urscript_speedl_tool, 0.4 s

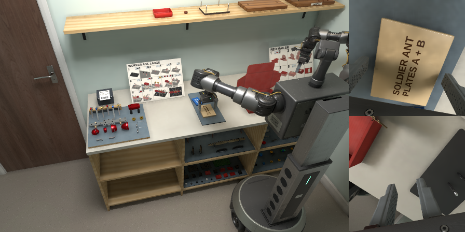R 907 989 1631, -9 100 -3, 48 7 88, 30. L 241 1196 1436, 0 100 0, -97 0 -25, 110. Base. Camera 2037, 0 66 75, 100 0 0

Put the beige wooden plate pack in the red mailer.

speedl(in_tool([0.000, 0.000, 0.000, 0.00, 0.00, 0.00]), a=5) # right
rq_move(185) # right
speedl(in_tool([-0.001, -0.001, 0.024, 0.00, 0.00, 0.00]), a=5) # left
rq_move(0) # left
set_base([0.000, 0.000, 0.000])
